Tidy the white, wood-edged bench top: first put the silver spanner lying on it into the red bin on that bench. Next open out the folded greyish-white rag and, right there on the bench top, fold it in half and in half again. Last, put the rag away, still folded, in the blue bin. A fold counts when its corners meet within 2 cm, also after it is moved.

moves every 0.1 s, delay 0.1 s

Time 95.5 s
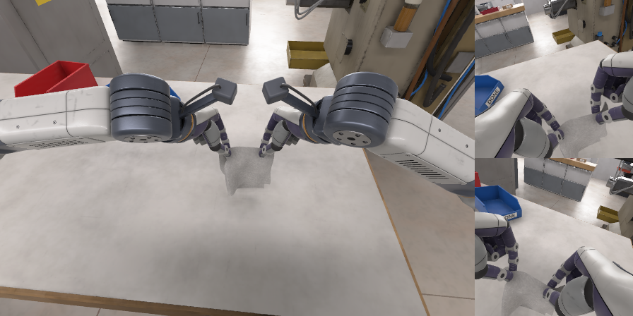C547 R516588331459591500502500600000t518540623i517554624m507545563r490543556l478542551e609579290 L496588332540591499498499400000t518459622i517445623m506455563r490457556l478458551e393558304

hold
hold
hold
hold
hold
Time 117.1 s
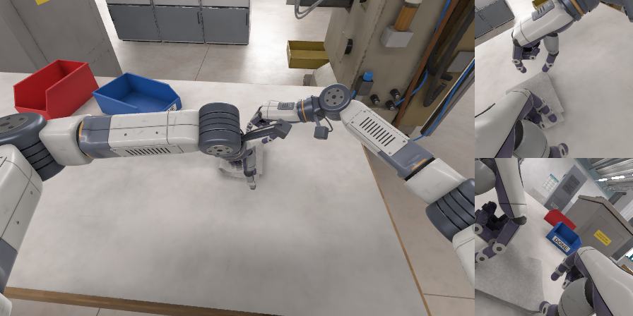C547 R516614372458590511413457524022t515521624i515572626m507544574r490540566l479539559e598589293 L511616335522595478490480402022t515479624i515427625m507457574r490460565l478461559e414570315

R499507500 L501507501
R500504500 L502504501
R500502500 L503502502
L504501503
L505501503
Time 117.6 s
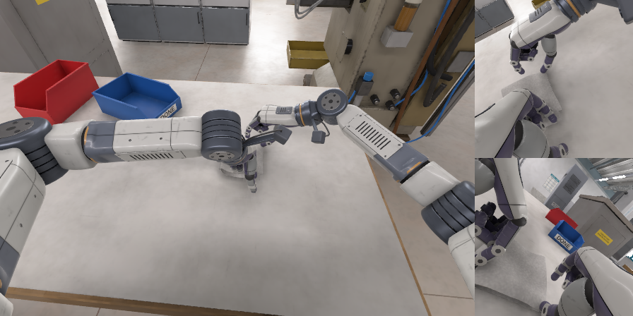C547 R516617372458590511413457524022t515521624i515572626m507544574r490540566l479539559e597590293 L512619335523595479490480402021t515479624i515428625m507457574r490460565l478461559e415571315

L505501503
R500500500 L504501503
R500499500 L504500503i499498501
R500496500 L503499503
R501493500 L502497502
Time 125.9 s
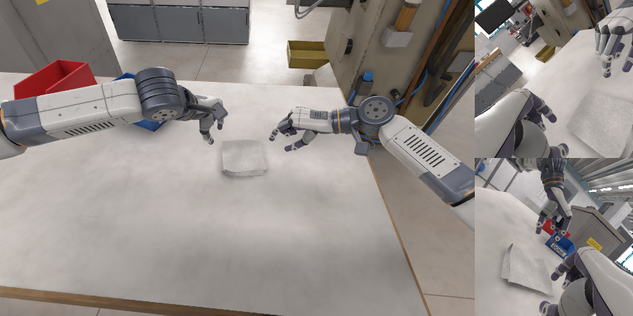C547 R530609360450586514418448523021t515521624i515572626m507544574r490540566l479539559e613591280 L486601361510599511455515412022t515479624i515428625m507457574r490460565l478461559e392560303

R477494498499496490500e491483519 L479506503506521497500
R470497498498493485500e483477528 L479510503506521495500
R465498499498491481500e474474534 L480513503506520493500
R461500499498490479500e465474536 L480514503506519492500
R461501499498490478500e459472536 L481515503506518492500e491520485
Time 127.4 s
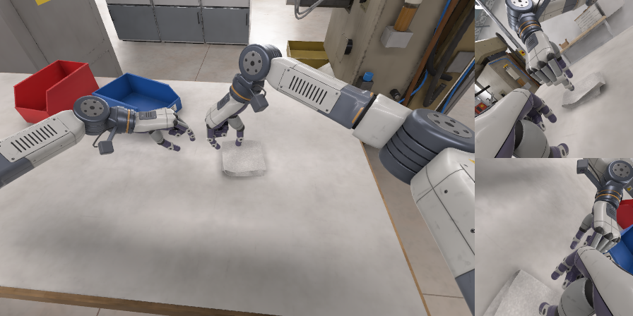C547 R495608357515599501401515494024t515520624i515574626m507544574r490540566l479539559e574565310 L465613364546588514416548475022t515479624i515428625m507457574r490460565l478461559e379578285

hold
hold
R500501502500504500500t500502500i500498500
R499502505500508500500
R498503509500515500500t500501500
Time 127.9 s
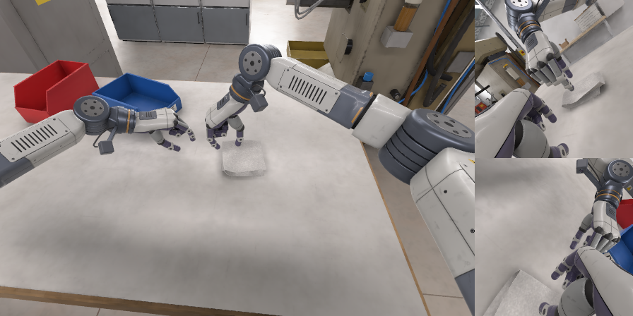C547 R495608358515599500401515496024t515520624i515574626m507544574r490540566l479539559e574565310 L465613364546588514416548475022t515479624i515428625m507457574r490460565l478461559e379578285

R497504513500521499500
R497504515500524499500e499494501
R496504516500525499500
R496504516500526499500
R496505515500526499500
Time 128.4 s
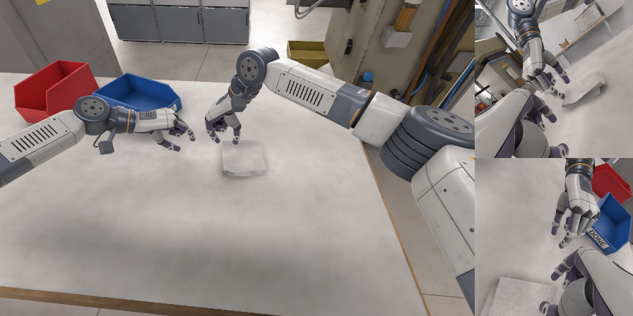C547 R494610364515599494406516531022t515521624i515573626m507544574r490540566l479539559e573564310 L465613364545588514416548475022t515479624i515428625m507457574r490460565l478461559e379578285

R497506514500523499500
R497507512501519500500
R498509507501512500500
R499512503500506500500
R500512501
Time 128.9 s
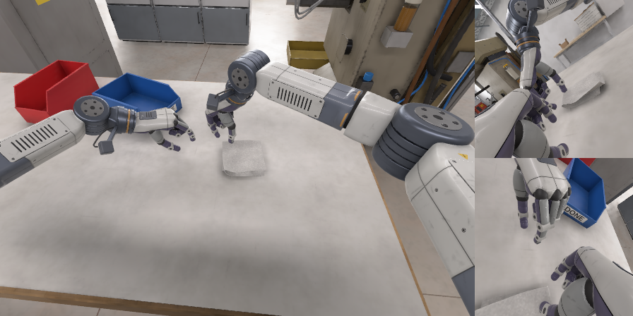C547 R492613370513599489424517563022t515521624i515573626m507544574r490540566l479539559e570564311 L465613364545588514416548475022t515479624i515428625m507457574r490460565l478461559e379578285

R500512501
R500509500
R500506500
R500503500
hold
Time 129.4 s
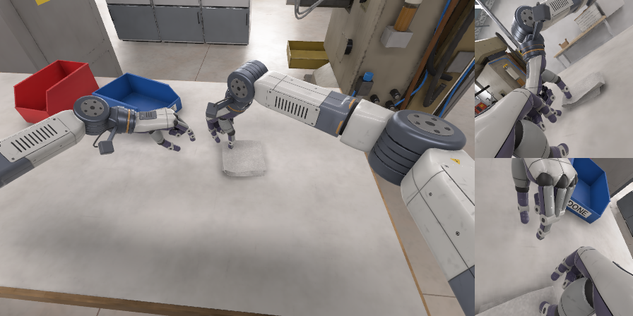C547 R492619370513599489425517564022t515521624i515573626m507544574r490540566l479539559e569566310 L465613364546588514416548475022t515479624i515428625m507457574r490460565l478461559e379578285

hold
hold
R501500499t500502500i500496499
R502501498t500507499i501490498m499500499r500500498l500501499
R503501498500501499500t500504500i500495500m499500501r500500501l500501500
R503501498499500498500t500501500i500499500m500500501r500500501
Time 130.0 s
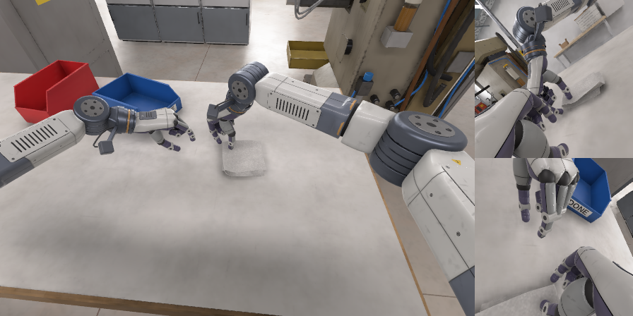C547 R493619370513599489425517564015t515525624i515566625m506543573r490540565l479539559e570567310 L465613364546588514416548475022t515479624i515428625m507457574r490460565l478461559e379578285

R502500498498500498500t501507499i501494499m500500499r500500499l500500499
R501500498498500498500t500503500i500496500m500500501r499500500l500499501e498494501
R502499498498500497500t500503501
R502499498498500497500t499502501i499499501m500500501r500500501
R502500498498500498500t500503500i500496500 L500500500
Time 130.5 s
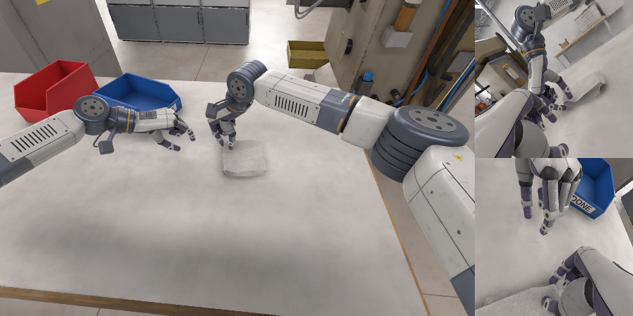C547 R494619369517598486426522564009t515529624i515563625m506543575r489540566l478539560e569564311 L465613364546588514416548475022t515479624i515428625m507457574r490460565l478461559e379578285

R502500499498500498500t500505500i501495500
R502500499498500498500t500505500i501495500
R501500499t500505500i501495500
R501500499499500499500t500506500i500494500
Rt500506500i500494500
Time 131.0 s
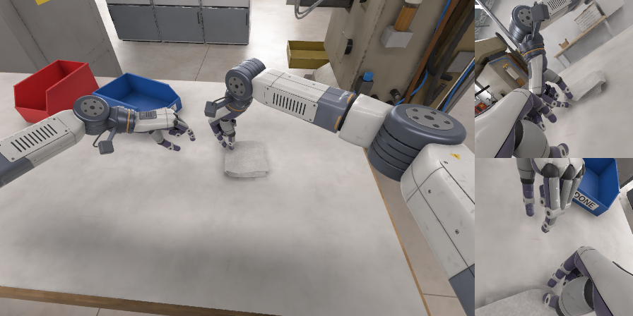C547 R495619368520597483427526563001t515535625i516557626m506543574r490540566l478539560e568564311 L465613364546588514416548475022t515479624i515428625m507457574r490460565l478461559e379578285

Rt500506499i501494499
Rt500507499i501493498
Rt500508499i501493498
Rt501509497i501491497m500500499r500500499l501501499
Rt502517493i503482493m500500497r500500497l501501497
Rt503525489i505474489
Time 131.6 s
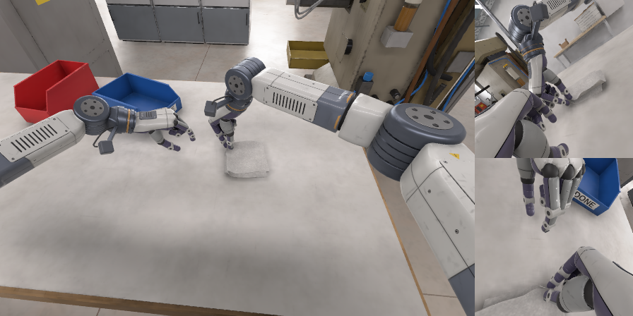C547 R495619368520596483427527563000t515539626i516555626m506543574r490540566l478539560e568564311 L465613364546588514416548475022t515479624i515428625m507457574r490460565l478461559e379578285

Rm500500497r500500497l501500497
Rm500500497r500500497l501500498
Rm500500497l501500498
Rm500500497r500500497l500500498
Rm500500497l500500498
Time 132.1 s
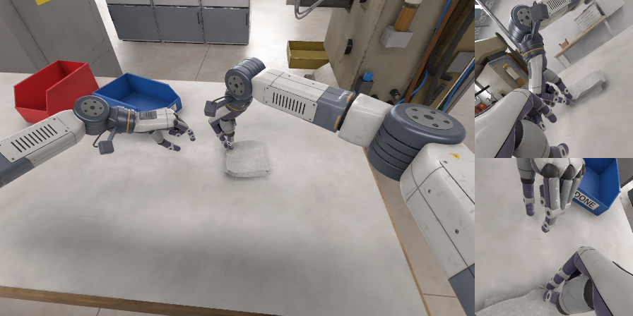C547 R495619368520596483427527563000t515537625i516552626m506543569r490540561l479540555e568564311 L465613364546588514416548475022t515479624i515428625m507457574r490460565l478461559e379578285

Rm500500497r500501497l500500498
Rm500500497r500501497l500501498
R500500500m500500497l500501498
R501498500m500501498r500501498
R502494499l500501499
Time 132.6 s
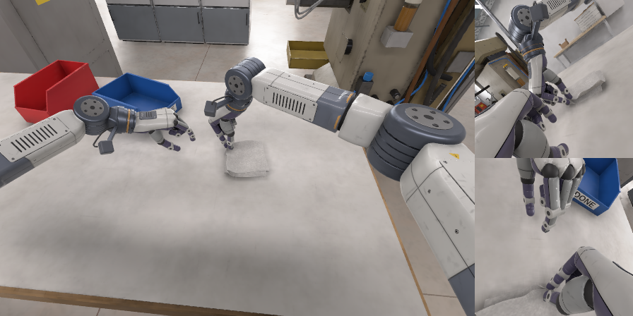C547 R495619368520596483427527563000t515537625i516552626m506544565r490541557l479540552e568564311 L465613364546588514416548475022t515479624i515428625m507457574r490460565l478461559e379578285

R502490498m500501499r500501499
R504486497501500501500r499502499
R506481495502500502500
R509478493503500503500
R510475491504500505500
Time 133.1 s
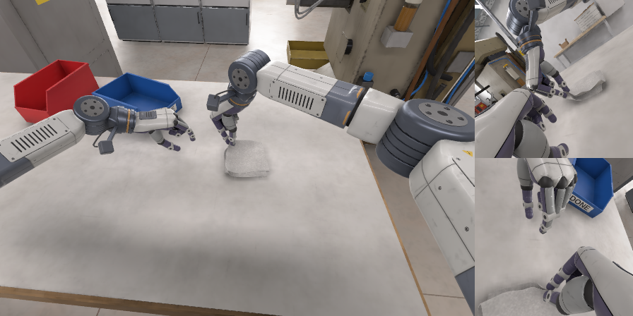C547 R497613367519597484427525564000t515537625i516552626m506545563r490543556l478541551e572561311 L465613364546588514416548475022t515479624i515428625m507457574r490460565l478461559e380578285

R511472490504500506500
R512472490505500506500
R512472490505500506500e529490491
R512473490504500506500
R513473490503500505500
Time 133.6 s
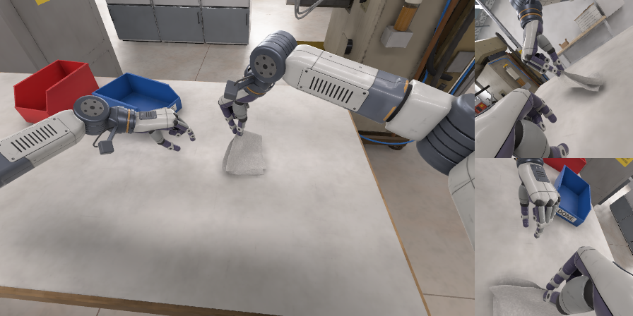C547 R502599362509599493425512565000t515537625i516552626m506545563r490543556l478541551e586557307 L465613364546588514416548475022t515479624i515428625m507457574r490460565l478461559e379578285

R513475489502500503500
R514474488502500502500
R515475487
R515477487
R516480486
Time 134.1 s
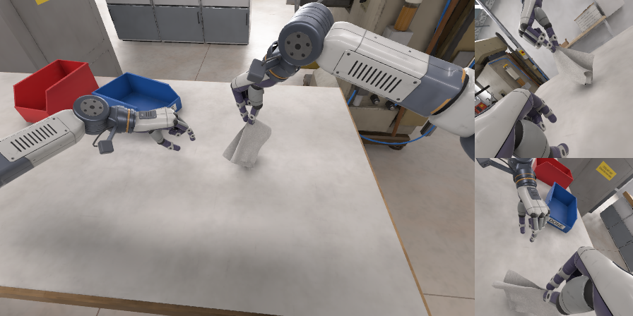C547 R509585356504600498425504566000t515538625i516552626m506545563r490543556l478541551e597552303 L465613364546588514416548475022t515479624i515428625m507457574r490460565l478461559e379578285

R517483486
R518488485e519492488
R519492484
R519494484
R516496486
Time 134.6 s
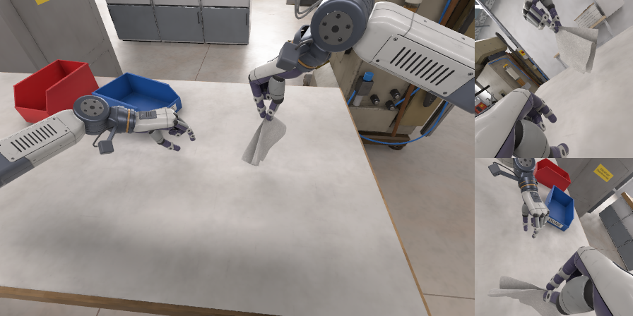C547 R518577348504600497425504566000t515538625i516552626m506545563r490543556l478541551e606549297 L465613364546588514416548475022t515479624i515428625m507457574r490460565l478461559e379578285

R512497490
R508499494
R503500497
hold
hold
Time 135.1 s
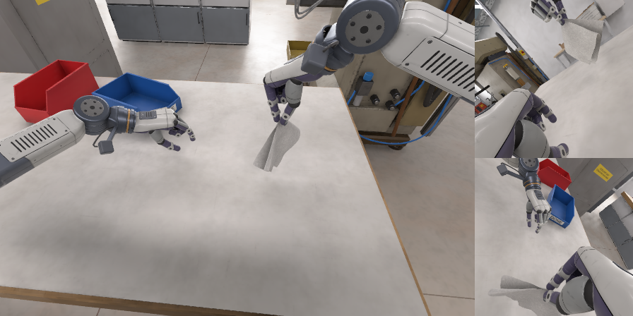C547 R524576343504600497425504566000t515538625i516552626m506545563r490543556l478541551e611549293 L465613364546588514416548475022t515479624i515428625m507457574r490460565l478461559e379578285

hold
hold
hold
hold
hold
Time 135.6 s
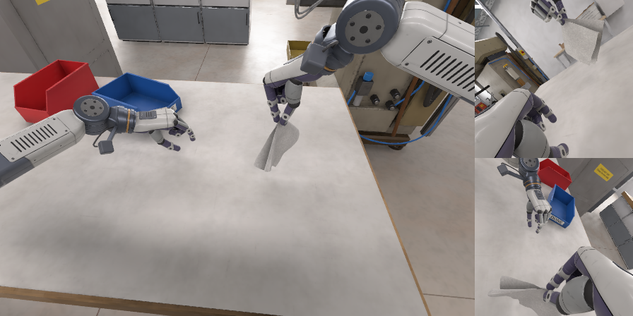C547 R523576343504600497425505566000t515538625i516552626m506545563r490543556l478541551e611549293 L465613364545588514416548475022t515479624i515428625m507457574r490460565l478461559e379578285

hold
hold
hold
hold
hold
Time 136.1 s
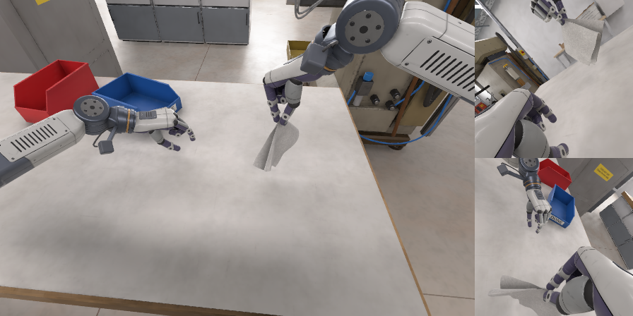C547 R523576343504600497425505566000t515538625i516552626m506545563r490543556l478541551e611549293 L465613364546588514416548475022t515479624i515428625m507457574r490460565l478461559e379578285

hold
hold
hold
hold
R498503502498500498500
R496507504497499497500
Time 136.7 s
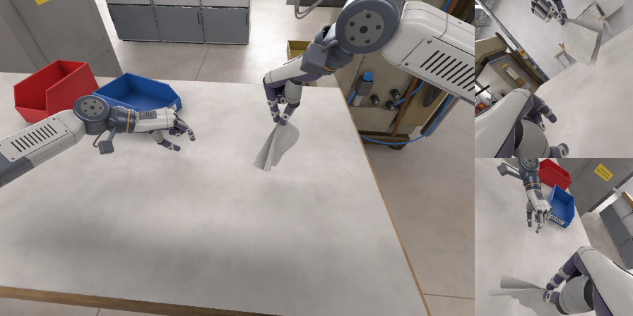C547 R523576343504600497425505566000t515538625i516552626m506545563r490543556l478541551e611549293 L465613364545588514416548475022t515479624i515428625m507457574r490460565l478461559e379578285

R492512507496499495500
R488516510495500494500
R483516513496500495500
R481515516497500496500
R480514517497500496500
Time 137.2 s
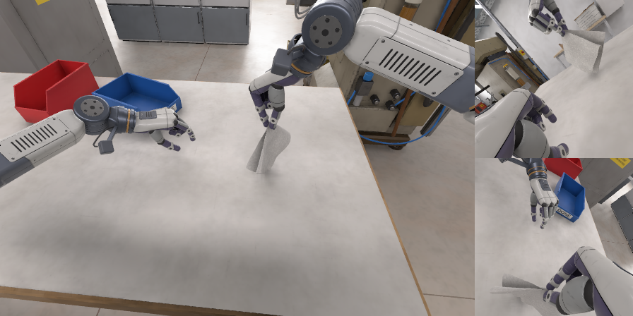C547 R518583348512599489425516564000t515537625i516552626m506545563r490543556l478541551e602549299 L465613364545588514416548475022t515479624i515428625m507457574r490460565l478461559e379578285

R480514517497500497500
R480514517498500498500
R480516517499500498500
R481518516499500498500
R481520516499500498500
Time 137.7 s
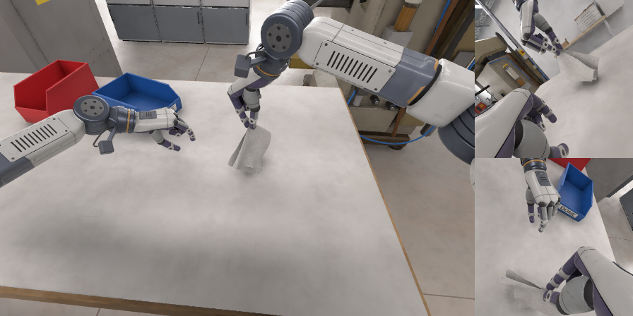C547 R508591357517597485426523563000t515537625i516552626m506545563r490543556l478541551e588551306 L465613364545588514416548475022t515479624i515428625m507457574r490460565l478461559e379578285

R481520516499500498500e475504507
R481521516499500498500
R482520515499500498500
R483521513499500498500
R485519513499500498500
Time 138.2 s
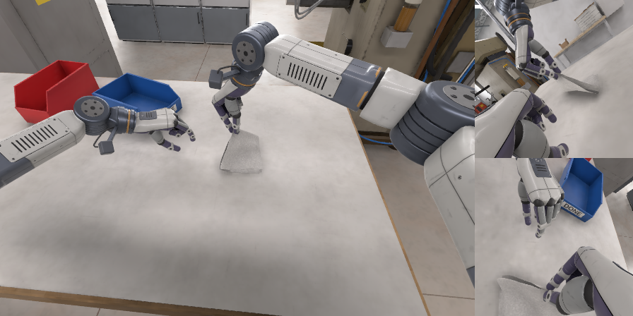C547 R498602365521596482427528562000t515537625i516552626m506545563r490543556l478541551e574555311 L465614364545588514416548475022t515479624i515428625m507457574r490460565l478461559e380578285

R486518513499500498500
R486518512499500499500
R486518511499500499500
R487517510499500499500
R488516509499500498500
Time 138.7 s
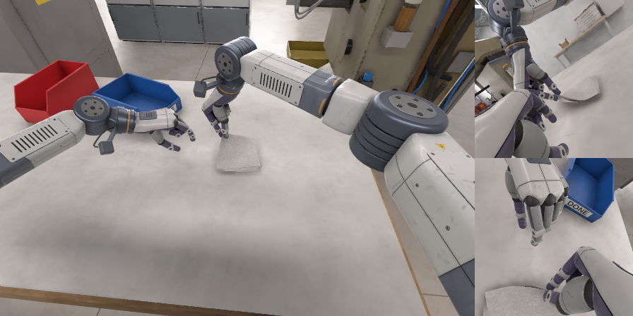C547 R491611371524595479428531562000t515537625i516552626m506545563r490543556l478541551e559559312 L465614364545588514416548475022t515479624i515428625m507457574r490460565l478461559e379578285

R490514508
R492511507499500499500
R494508506
R495507504500500499500
R496506503
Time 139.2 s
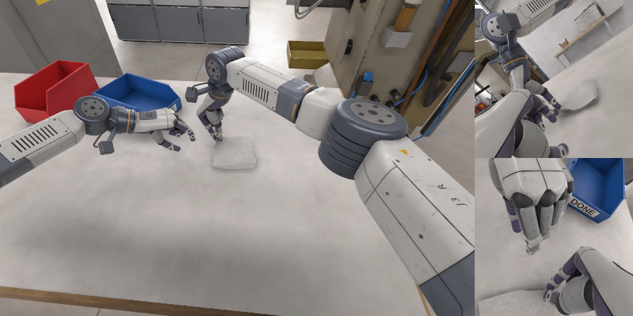C547 R486617375525594477428534561000t515537625i516552626m506545563r490543556l478541551e547562311 L465614364545588514416548475022t515479624i515428625m507457574r490460565l478461559e379578285

R497504502500500499500
R499502502
hold
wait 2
Rt502523491i504480491m500500501r500500501
R499501501t501510496i501493497m500499505r500498503l500499501
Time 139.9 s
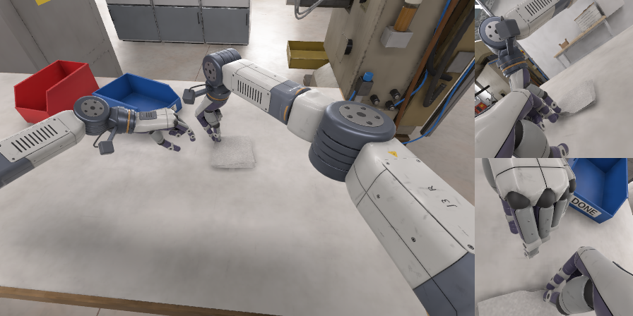C547 R486619376527594477429535561000t515537625i516552626m506545563r490543556l478541551e543562311 L465613364546588514416548475022t515479624i515428625m507457574r490460565l478461559e379578285

Rt500495499i499510500m500501507r500499505l501498506
Rt500489500i499514500m500499509r500499506l501498505
R500500500t500488500i499514499r500499504
Rt500492500i499508500m500499504r500500502l500500502
Rt500498500i499502500r500500502l500500502
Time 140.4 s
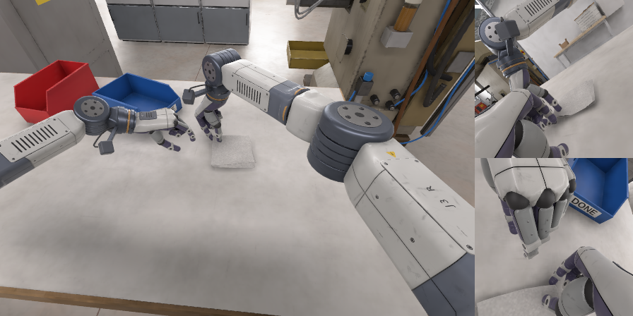C547 R485619376527594477429535561010t515529625i516565626m506544573r490541562l479539556e542562310 L465614364546588514416548475022t515479624i515428625m507457574r490460565l478461559e379578285

Rr500500502
Ri500499500r500500502l501500502
R499499501
R498499502r500499501
R497499502r500499501
R497499502
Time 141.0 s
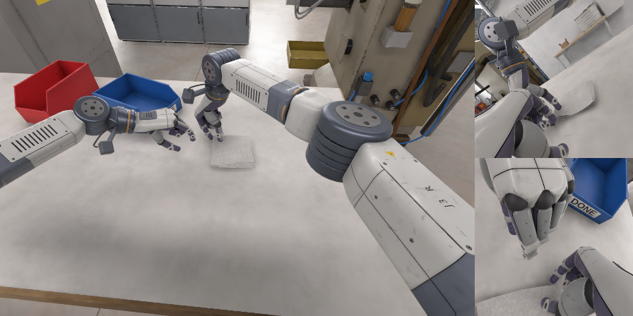C547 R485619376527594477429535561013t515527625i515567626m506543574r490541565l479539559e541562310 L465614364545588514416548475022t515479624i515428625m507457574r490460565l478461559e379578285

R497497502 L499499500
R498493502 L498498500
R498487501 L496496500
R500483499500499501500t500497500i500502500 L496495501499498500500
R505482497499498503500 L496493502498495501500
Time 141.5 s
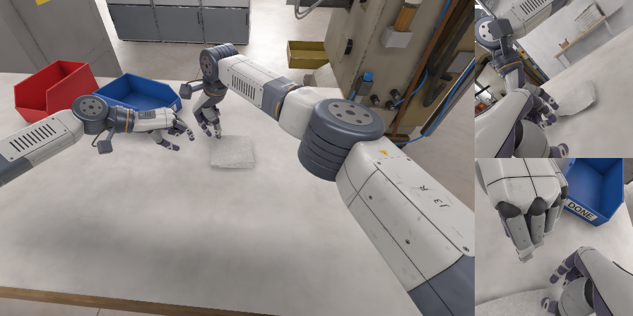C547 R484616377527594477429535561013t515527625i515567626m506543574r490540566l479539559e538560310 L464613364546588514416548475022t515479624i515428625m507457574r490460565l478461559e379578285

R513485493498495505500i500502500 L498493502495490503500
R521489488498492508500e547502507 L502492503492484505500
R526492484497489510500e555505503 L504492504490480505500
R529493481497488511500 L505492504489477506500
R529494480496488512500 L505492504489476506500
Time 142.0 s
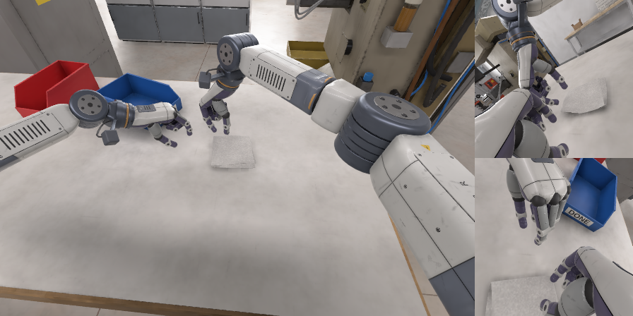C547 R491609373519596478419528552017t515524625i515569626m506544574r490540566l479539559e556560312 L463609366537592513421539452022t515479624i515428625m507457574r490460565l478461559e377571285

R529494481496488512500 L505491505489476506500
R528496481498488510500 L506493505488476505500e507479513
R526496481501488509500 L508494506488475505500e512485517
R522498482507488506500 L511496506489475504500e516491520
R518501484514488502500 L515499506490475503500
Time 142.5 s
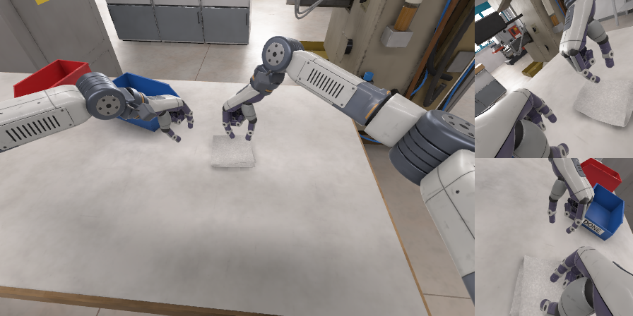C547 R505606362505597478406513531017t515524625i515569626m506544574r490540566l479539559e580566308 L466606368523597506446518417022t515479624i515428625m507457574r490460565l478461559e379560290

R513504484519489499500 L519501506491476502500
R511505485522490498500 L522501507491475501500
R511506484524490498500 L523502507490475501500
R511506484525490498500e532503482 L523502507490476501500
R510507485524491497500 L522503506491477501500
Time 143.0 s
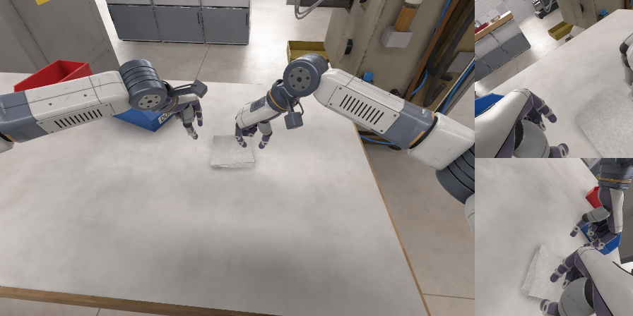C547 R512607355507599514401505515017t515524625i515569626m506544574r490540566l479539559e598570300 L476606371518598498488500401022t515479624i515428625m507457574r490460565l478461559e392559303

R509507486523491497500 L521503506491477501500e536495523
R508506487519492498500 L518502505493481501500e531495518
R506503491514494499500 L513501503495486501500e524496513
R504503494508497499500 L507502501497492501500
R501501499503499500500 L502500501
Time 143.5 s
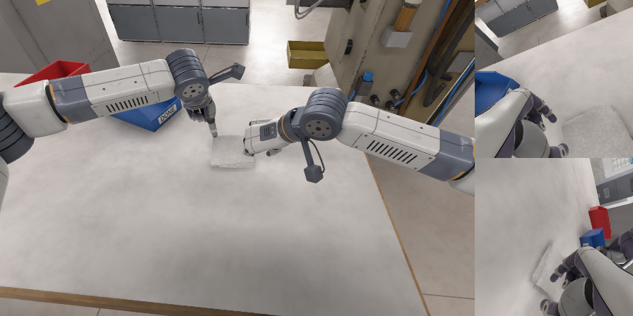C547 R516609350507586550400506502017t515524625i515569626m506544574r490540566l479539559e610572292 L485607373519598491523486404022t515479624i515428625m507457574r490460565l478461559e408557314

L500500501499499500500
R499500500500500500500
hold
hold
R500503501 L500503502500500501500
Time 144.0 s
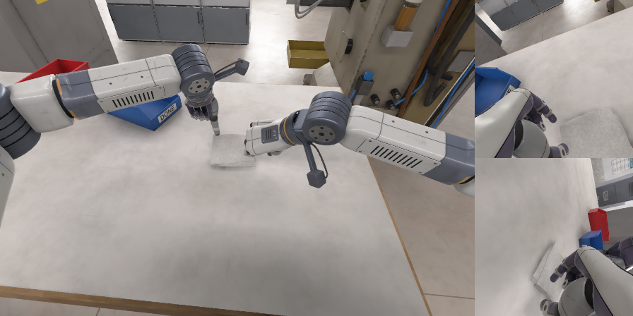C547 R517609349506585552400506502017t515524625i515569626m506544574r490540566l479539559e611572291 L486606373518598490527485405022t515479624i515428625m507457574r490460565l478461559e410556314

R500508501 L499507504499499501500
R500514501 L500512507499498502500
R500517501500500499500 L500516508499497503500
R500515501 L500517507499497502500
R500512500 L500515505499498501500
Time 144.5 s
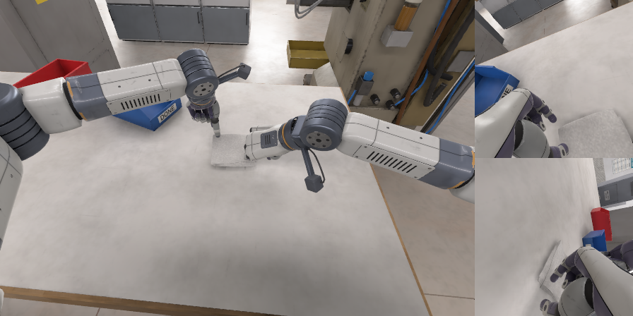C547 R517614350507585552400507502017t515524625i515569626m506544574r490540566l479539559e611574290 L486611376516598489529485406022t515479624i515428625m507457574r490460565l478461559e413557315

R500509499 L500513502
R500507500 L500512500
R500505500 L500509500
R500504500 L500506500
hold
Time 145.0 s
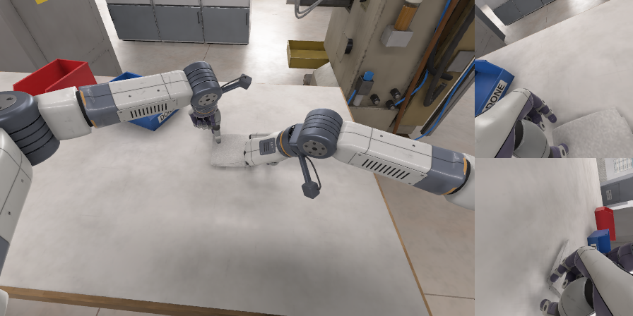C547 R517619350507585552400507501017t515524625i515569626m506544574r490540566l479539559e610577290 L486617377515598488531484406022t515479624i515428625m507457574r490460565l478461559e415561316

hold
hold
R500501500 L500500499501500501500t500497500i500502500
R499502500 L500500498t500491498i501508499m500500498r500499499l501499499
R499503500 L501500497t500495500i500504500m499500500r500500501l501500500
